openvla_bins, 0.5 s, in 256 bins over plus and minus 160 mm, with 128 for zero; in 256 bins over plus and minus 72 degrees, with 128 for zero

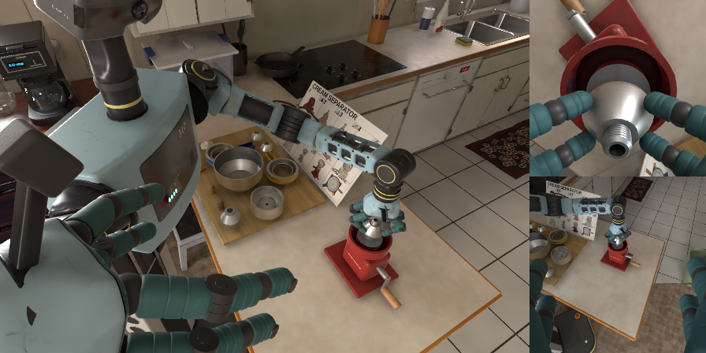R -49 57 235, 55 -6 83, 78 40 -48, 112, tips 19 -66 131, 19 66 131, -19 66 131, -19 -66 131. L 288 141 848, 1 73 68, -98 -13 16, 35, tips 19 26 112, 19 -26 112, -19 -25 112, -19 25 112. Base. Camera 864, 0 -72 -69

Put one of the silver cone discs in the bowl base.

128 128 128 128 128 128 255 128 128 128 128 128 128 128 128 128 128 128 128 128 138 137 128 128 128 45 128 128 128 128 128 128 128 128 128 128 128 128 128 128 128
